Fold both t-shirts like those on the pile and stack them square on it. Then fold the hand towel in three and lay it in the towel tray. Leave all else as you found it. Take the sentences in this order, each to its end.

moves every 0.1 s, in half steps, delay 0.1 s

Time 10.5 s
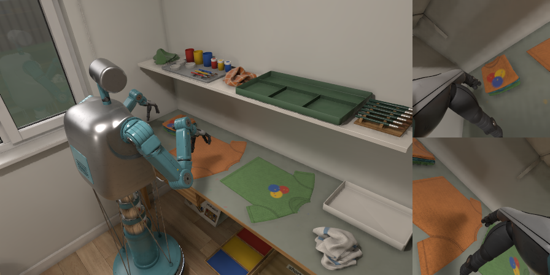C531 R473715581500600500573500568096t515488623i521606624m504606625e452712508 L387715692500600499455499411096t515512623i521394624m504394625e328705633

hold
R498498500t500502501i500499501m500499500 L505498493500502500500t500498501i500501501m500501500
R494494499t500510503i500493502m500496501 L516494481502506498500t500489503i500507502m500504501
R488490498502500498500t500504501i500496501m500495500 L527488467502508498500t500496501i500504501m500505500
R482486497505500497500t500504500i500496500 L536486454502510498500t500496500i500504500
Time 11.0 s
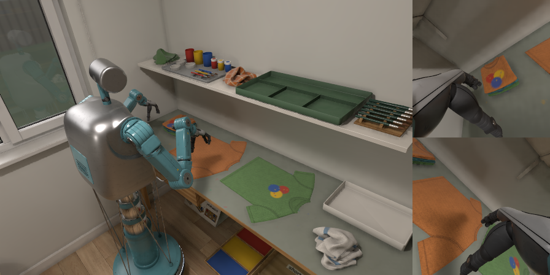C531 R473714581500600500573500568096t515491624i521603625m504605626e452712508 L388715690500600500453500412096t515509624i521397625m504395626e328706632

R480484498505500495500t500503500i500496500m500492500 L541482447500512498500t500498500i500504500m500508500
R480486500t500504500i500496500m500495500 L544480443500514500500t500497500i500504500m500505500
R482486500503500496500t500508500i500492500m500492500 L544480443502514500500t500492500i500508500m500508500
R480484500503500496500t500505500i500496500m500496500 L544482441502514498500t500491500i500504500m500504500
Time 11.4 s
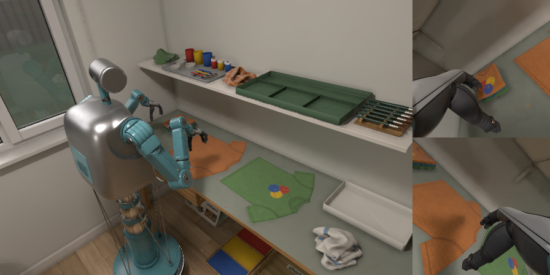C531 R469711581503600503573496568085t515497625i521597626m504597626e451712508 L396711679501600501446501416085t515504625i521403626m504403626e332707631

R480482498503500496500t500507500i500493500m500491500 L544484439500514498500t500491500i500507500m500509500
R480482500505500497500t500508500i500496500m500490500 L544482441500514498500t500492500i500504500m500510500
R480486500505500497500t500510500i500491500m500488500 L546482442500514498500t500491500i500509500m500512500
R480484498503500496500t500510500i500489500m500495500 L544484439500514498500t500492500i500511500m500505500
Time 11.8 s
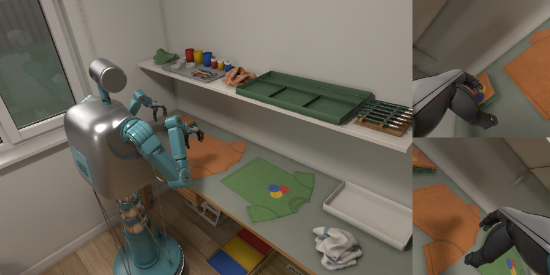C531 R465707581506600505573492568067t515506625i521589626m504587626e450712510 L406707667502600503438503422066t515493625i521411626m504413626e338708629

R482486497503500496500t500509500i500489500m500495500 L543486439502514498500t500492500i500511500m500505500
R488490500t500508500i500494500m500495500 L543486439502514498500t500492500i500506500m500505500
R494496501t500502500i500494500m500494500 L534488452500510498500t500498500i500505500m500506500
Rt500503500m500494500 L517494477t500497500i500504500m500506500
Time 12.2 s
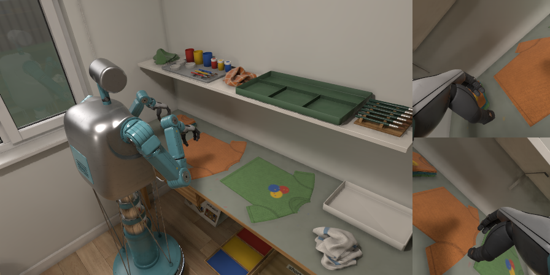C531 R461705581508599508573489568045t515517625i521577626m504579626e449713512 L415704654504600504430505429045t515483625i521423626m504421626e346708627

Rt500507498i500494499m500497499 Lt500493498i500507499m500503499
Rt500502500i500499500m500498500 L500500500500500500500t500498500i500501500m500502500
Ri500501500
Lt500502500
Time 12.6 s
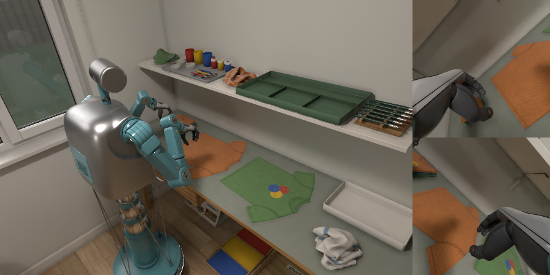C531 R461705581508599508573489568035t515522624i521571625m504573625e449713512 L417703651504600504429506430035t515477624i521429625m504427625e348708627

L500502500
R502508500e489512504 L502510500e502508502
R502524502e449542521 L502524500e506524501
R501544504498500500500e439560523 L502540502e508542500
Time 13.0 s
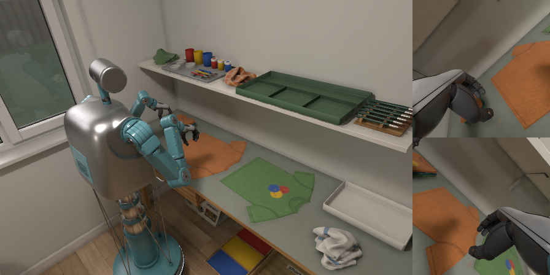C531 R461705581508599508573489568038t515520625i521573625m504573626e448713512 L418704651504600504429506430037t515479624i521427626m504427626e348709627

R503562505498500502500e462558507 L500552502e505552495
R506570503498500502500e487552493 L500556500e501554494
R504564501497500504500e499550496 L502552498500500502500e505552497
R502556502497500504500e502546500 L500546500e506548499
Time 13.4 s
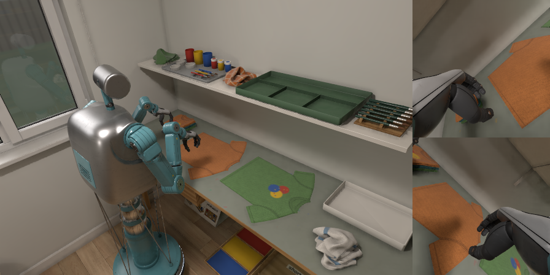C531 R462717581507600506573491568038t515520625i521573625m504573626e440726514 L418715651504600504429505430037t515479624i521427626m504427626e348719626

R501550504498500502500e503544505 L500540502e508546502
R502554502498500502500e502544502 L500540500e506548499
R502552502497500504500e503546505 L500540500e508548500
R504544503e506544511 L500532500e512546502
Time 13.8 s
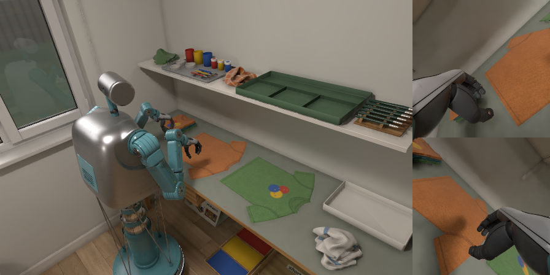C531 R462729582505600504573494568038t515520625i521573625m504573626e440736514 L418724651503600504429505430037t515479624i521427626m504427626e350729626

R502528502498500502500e507534516 L500518500500500498500e515534505
Le510516502
hold
hold
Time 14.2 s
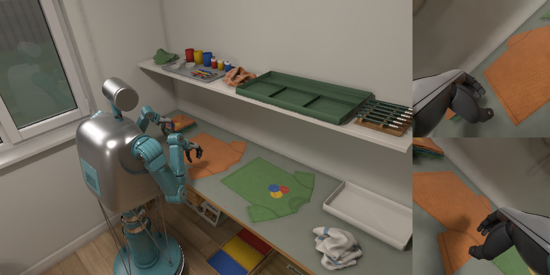C531 R463735582503600503573496568038t515520625i521573625m504573626e441742516 L418728651504600504429505430037t515479624i521427626m504427626e352736626

hold
L500502500
Rt500503500i500498500m500497500 L500502500t500498500i500503500m500503500
R498510498t500506499m500498499 L500514498t500497500m500502500e487502504
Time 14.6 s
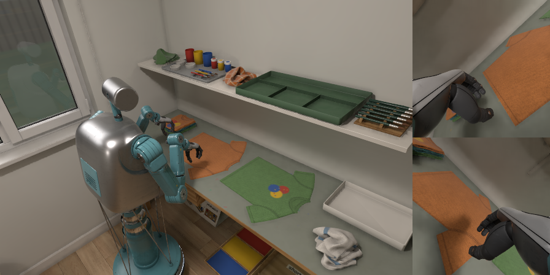C531 R463735582503600503573496568037t515520625i521573625m504573626e441742516 L418728651504600504429505430037t515479624i521427626m504427626e352736626

R496524497t500502500m500498500e503502472 L503530496500502502500t500490499i500507499m500504499e476504499
R493538496i500499500e497502461 L505550495497502504500t500499500i500502500m500501500
R491546496500500502500t500499500i500499500e486504458 L508560491i500499500
R488550498497500504500e479504461 L506566489498502502500
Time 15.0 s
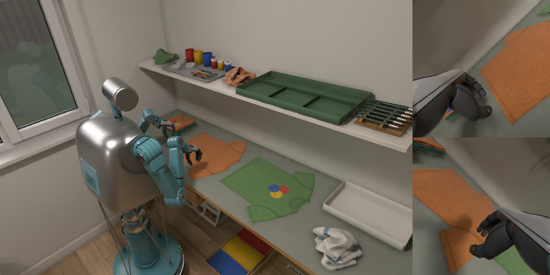C531 R462741581503600502573496568032t515523625i521571625m504570626e441743511 L419736650502600503428503430028t515474624i521432625m504430625e348737625

R490552498e481502464 L502566490498502502500
R494552499500500502500e483502464 L502566492498502502500
R496552497500500502500e484502466 L504566493497502504500
R496544497500500502500e489500473 L505556495
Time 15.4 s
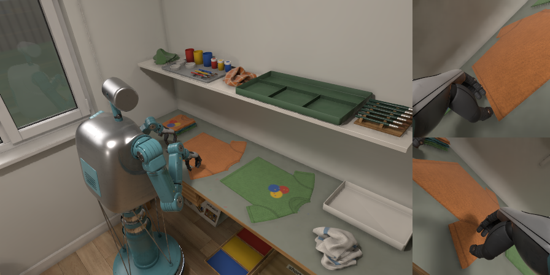C531 R460752581501600501573499568032t515523624i521570625m504570626e437743504 L419750648501600501427501431031t515476624i521430625m504430626e342740620

R496532497e492498478 L505544497
R498518498 L503524496
L500508498
hold
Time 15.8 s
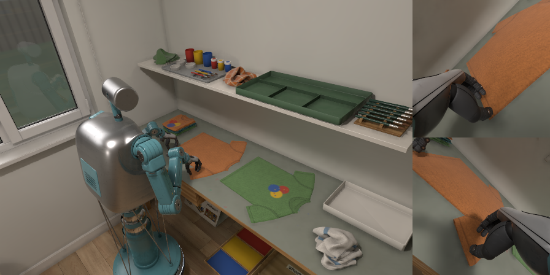C531 R459758580501600501573499568032t515523624i521570625m504570626e435743499 L420757647500600500427500432032t515476624i521430625m504430626e339741617

hold
R500502500 L502506500
R500510500 L504516499
R500516500 L506520499
R500514500 L504516499
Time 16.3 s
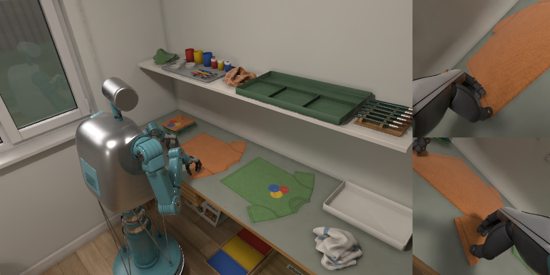C531 R459759580501600501573499568032t515523624i521570625m504570626e435743498 L420759647500600500427500432032t515476624i521430625m504430626e338741616

R500510500 L502510498
R500508500 L500508500
R500506500 L498508500
R500506500 L498508500
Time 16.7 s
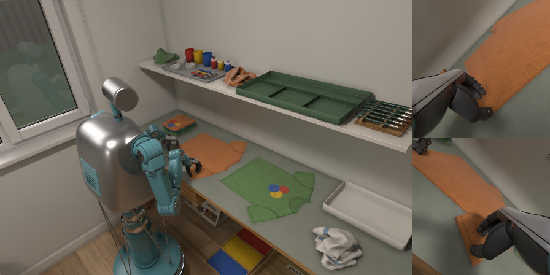C531 R459761581501600501573499568032t515523624i521570625m504570626e434743497 L421761647500600500427500432032t515476624i521430625m504430626e338742615

R500508500 L500508500
L500508500498500502500m500499500
hold
hold
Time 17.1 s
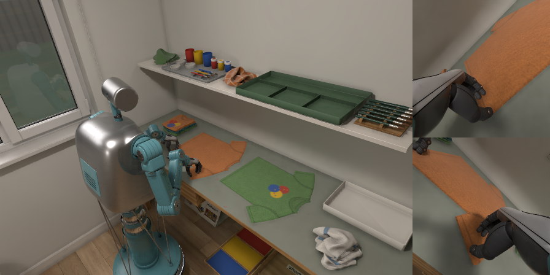C531 R459761581501600501573499568032t515523624i521570625m504570626e434743497 L421762647501600501427501432032t515477624i521430625m504430625e338742615

Rt500503500i500498500m500499500
R502506502t501512498i500492499m500496499 L500508500t500491499i500506499m500503500
R504506503t502524493i500485496m500491497 L502508502t502478494i500514496m500507498
R504506503t504536485i499477491m500487495 L502508502t503466487i499523492m500512496
R504504503t504532484i499479491m500487495 L502506502t504467484i499524491m500513495
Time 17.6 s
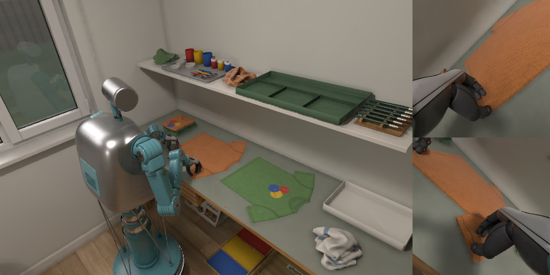C531 R459762581501600501573499568016t516533622i521563624m504566624e434743497 L421762647501600500427501432019t516468623i521435624m504433624e338742615

Rt503519491i499486495m500491498 Lt503479489m500510497
R504502503t503520490i500483493m500494499 L502504502t503478488i499518493m500507498
R504504503 L504506503t503478489m500506499
R503506505t503522489i499480492m501494498 L503506505t504476487i500520491m500506498
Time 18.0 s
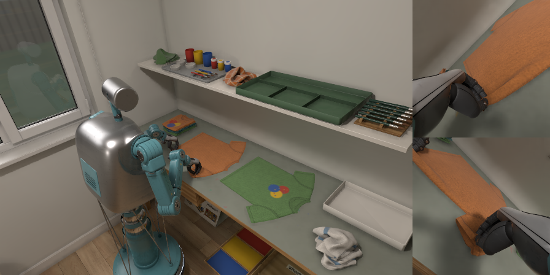C531 R460762581501600501573499568000t516546619i520557623m504556621e435743497 L422762648500600500427500432000t517456619i521443622m504443621e338742616

R503506505t502519491i496482493 Lt505475487m501507498
Rt504523488i498480491m500493498 L503508505t504474486i501522491m501507498
R506508501i502479490m500492497 L506508501t502473486m500507498
R506508501498500502500t506526486i502477489m501492497 L506508503t502472485i496523490m500507497
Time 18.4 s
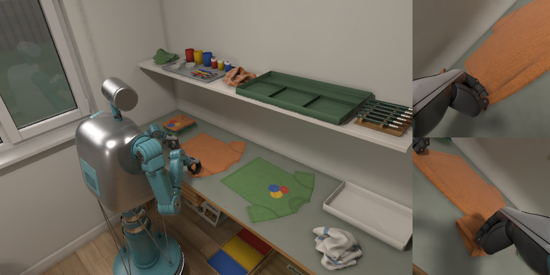C531 R460762582501600501573499568000t514546619i517557623m504554622e435743498 L422762649501600500427500431000t519456620i524443623m505446622e339741616

R506508503t505526485i501476489m501492496 L501508506t504471484i500524489m500507497
R506506503m501492497 L501508506t504470483i499525488m501508497
Rt504527484m500492496
Ri498476488m500492496 L502508502t504469482m501508496
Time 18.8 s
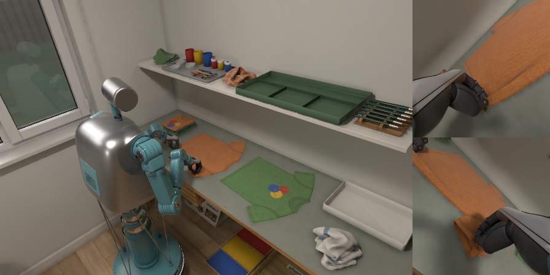C531 R461762582501600501573499568000t516546620i521556624m505552622e435743499 L423762649501600500427500432000t517457621i521444624m504448622e340741616

Rt504528484m500492496 L502506502i498525488m500508496
R502506502 Lt503468482
R502506502i498475488 Li498525487m500509496
Rm501492496 Li499526487
Rt504529483 Lt504467481
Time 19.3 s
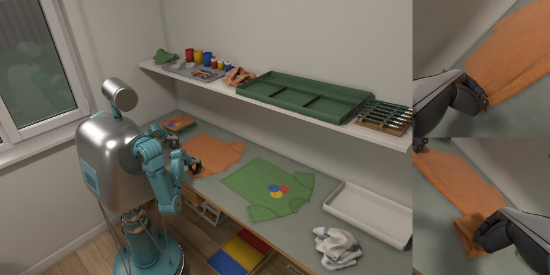C531 R461762582500600501573499568000t516546620i521556624m504551622e436743499 L423762649501600500427500432000t516457622i520444625m504449623e340741616

Ri498475487 Lm501509495
Rm500492496 Lt504466481i499526486
hold
L500508502
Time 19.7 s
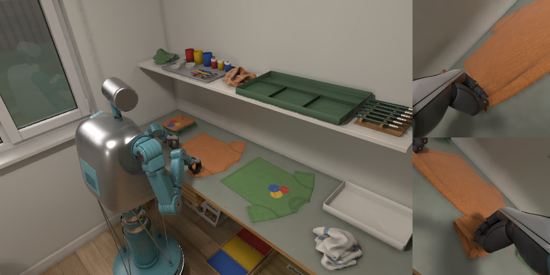C531 R461762582500600501573499568000t516546621i521556625m506551622e436743499 L423762649501600500427500432000t516457622i521444625m504449623e340741616

Ri498474487 Lt504466480i498527486m500510495
R502498502 L502504502500500502500
R504482503498502502500 L502500502499500504500
R511464508497502504500t504530482 L503492505497500506500t504465480
R515450515495500503500i498474486 L505482505495500505500
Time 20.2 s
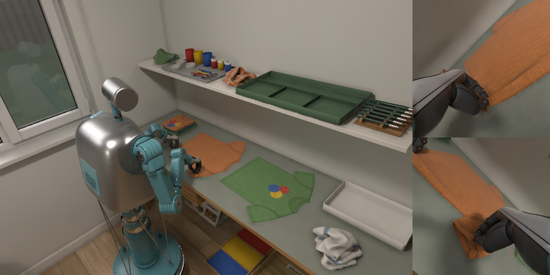C531 R462760583500600500573500568000t517545621i521556625m506551623e436743500 L423762649499600500427499432000t517457622i522444625m502450623e340741617

R520446522495500505500m499491495e539492561 L507478507495500505500i497528485
R526450525495500505500e554484557 L507480507495500507500t504465479i497529485m503509495
R529458528495500505500i498473486e565478553 L507482507495500507500
R533464529493500507500t505530482m500496498e565472552 L509484508494500509500e527486528
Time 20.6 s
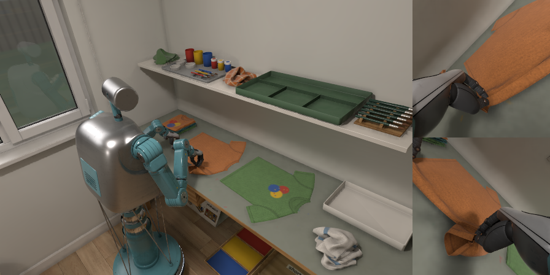C531 R466750587497600497573504568000t516546621i521556625m505545620e444742512 L424758650495600496427494432000t517456623i522444626m503450623e345740620

R539468532492500509500e557470554 L512486513492500509500m501510495e528480536
R542470537492500509500e548466554 L517486518490500510500e532476537
R545474541492500509500i498472486e555460552 L519488518490500510500e537476532
R550476545492500509500e552456549 L521488518490500510500e535476531
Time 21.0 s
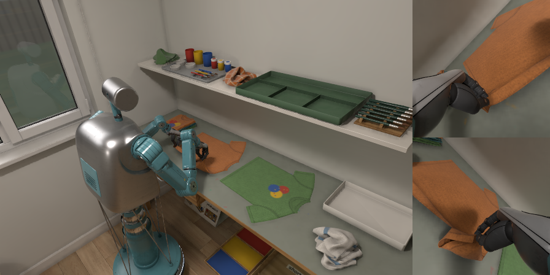C531 R473743593491599491573512567000t515549620i522556625m504545620e456736523 L426754652489599490428485433000t518457623i522444626m507449624e351736626

R551482543494500509500t506528483e543460543 L519492516492500509500e528474532
R542490537495500507500i498472485m501496499e537462530 L517492516495500507500e521476529
R528496526e529472516 L512494511e515484519
R512498511m501495498 L507498505498500502500
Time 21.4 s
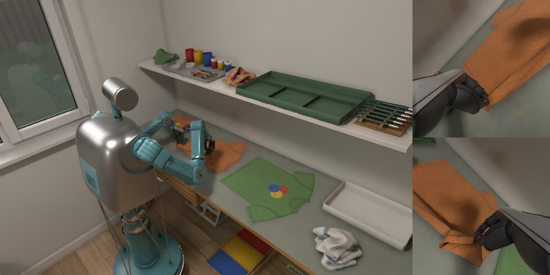C531 R483739602485598486572521566000t514549620i521556626m504545620e466727532 L430752656482597485429476434000t519457623i522444626m508449624e358731633

Rt506528482
hold
hold
hold
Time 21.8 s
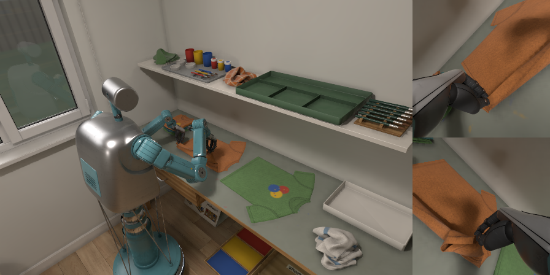C531 R484738603485598485572521566000t515550620i522556626m504545621e468725533 L431752656481597484429475434000t519457623i522444626m508449624e359730634

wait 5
R514502511498500502500 L507500505498500502500
R528506522497500504500 L514500513495500503500e513482519
R541510532495500507500 L521502518493500507500e521470529
R546514537495500507500e521464529 L522502521490500508500e530468526
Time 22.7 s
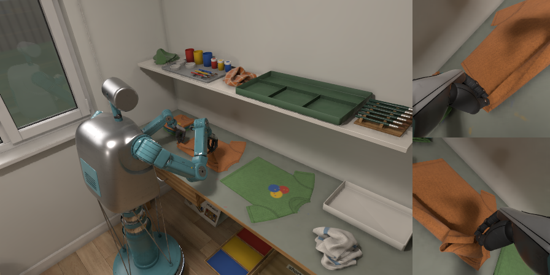C531 R487739605484597484571523566000t515550620i522556626m504545621e469723535 L432752657480596482429473434000t519457623i522444626m508449624e360728635

R543518539495500507500e527458528 L524502521490500510500e535468519
R540522536495500507500e526456525 L523504519490500508500e533468519
R536528534495500507500e522460525 L521506518490500508500e527470518
R533534531495500505500e516464523 L517508518493500507500e526472515
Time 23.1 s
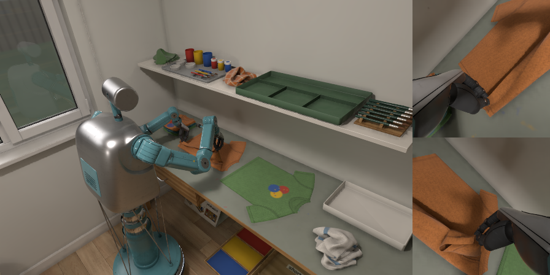C531 R496743613478595479570530565000t515550620i522556626m504545621e473715541 L437753661473593475432463437000t519457623i522444626m508449624e367721640

R530540526495500503500e510470520 L515514515495500507500e522474512
R525542519497500504500i497471485e502478521 L512516513493500507500e520476510
R518540514497500504500 L508516510495500507500e517480507
R511530508 L507514507495500505500e511484506
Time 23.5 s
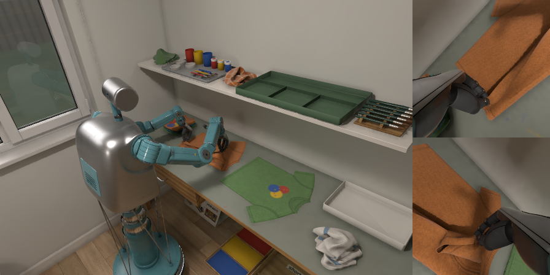C531 R502751618474593475568536563000t515550620i522556626m504545621e476708546 L440755664468590470434456439000t519457623i522444626m508449624e372715643

R505516505500500502500 Le505492505
R502506500
hold
hold
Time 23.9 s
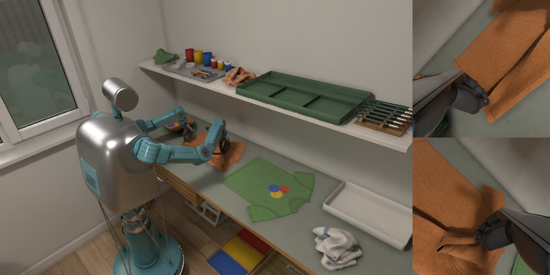C531 R504755620472593474568538563000t515550620i522555626m504544621e475707549 L441757665466588468435453440000t519457623i522444626m508449624e374713644

hold
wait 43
R505504505500500498500 L502504500
R508508510 L502508500
R512510513502500498500 L502510502
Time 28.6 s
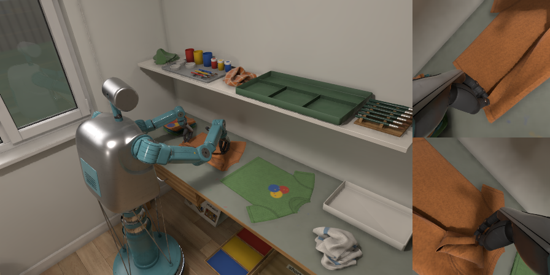C531 R504755619473593475568537563000t515550620i522555626m504544621e475707549 L441757665466588468435453440000t519457623i522444626m508449624e374713644

R511512514503500496500 L502512502
R512512513503500496500 L502510500500498500500
R510510510503500496500 L500508500
R507504505
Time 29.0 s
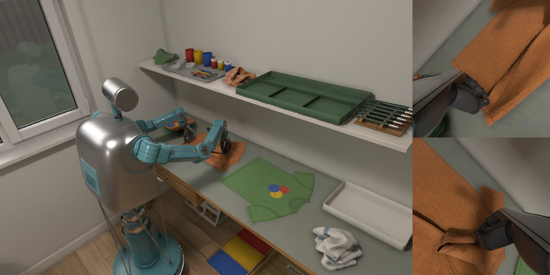C531 R506758622474594476569535564000t515550620i522555626m504544621e474706551 L441759666466588468435453440000t519457623i522444626m508449624e374713643

hold
R502500500
hold
R500500500
Rt505528483
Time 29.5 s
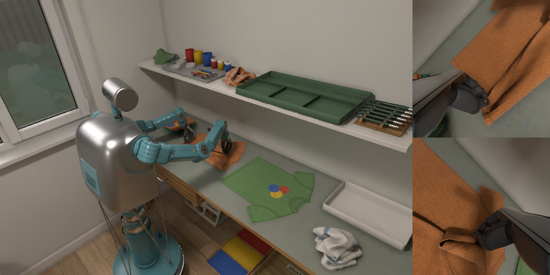C531 R507758623475594477569534564000t515550620i522555626m504544621e474705552 L441760666466588468436453439000t519457623i522444626m508449624e374714643

R500500500t504522488i497476488m501498499 L500500500502500498500t501471484i497524488m497508495
R502500502503500496500t502507498i498487495m500504502 Lt498487495i498513495m497502498
R502498502505500495500t500486503i499502499m499514504 L500500500505500497500t497508501i499497499m498492501
R500498502505500495500t500486504i499502499m500511504 L500498500505500495500t497507502i499499500m499495502
R500498500505500495500t500480504i499504499m499513504 L500496500505500495500t497512501i500495499m499490501
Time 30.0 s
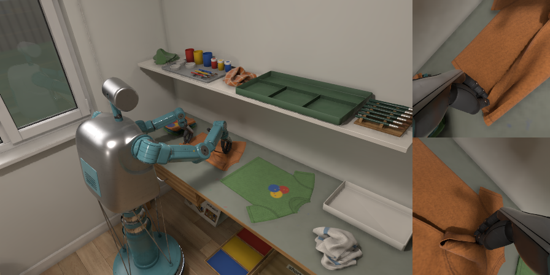C531 R507758624477595478569532565000t515550621i522556626m504546622e474706551 L441760666467589469435454439000t518457623i521444626m505448624e373714643

R502496502505500495500t500488503i499500500m500505502 L502494502505500495500t498506501i500498500m500497501
R505490505508500491500t500492500i500505500m500507500 L505488505508500489500t499507500i500494500m500493500
R509484508513500486500t500501500i500501500m501502500 L510478510513500484500t500501500i500498500m500499500
R512476511516500483500t500497500i500506500m500506500 L514468513518500481500t500506500i500493500m500494500
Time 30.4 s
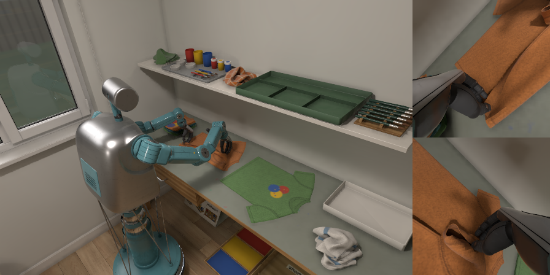C531 R508757624482597483571525566014t515531625i521560625m504560625e474708548 L442758666472592474433462437014t515468624i521439625m504439625e370716643

R518468514516500483500t500500499i500501500m500501500 L517462516518500479500t500501500i500499500m500499500
R514464513515500485500t500494500i500506500m500506500 L517458518518500481500t500506500i500494500m500494500
R509462506515500485500t500493500i500507500m500507500 L517454518518500483500t500505500i500495500m500495500
R503458496513500488500i500506500 L516454513515500485500m500495500
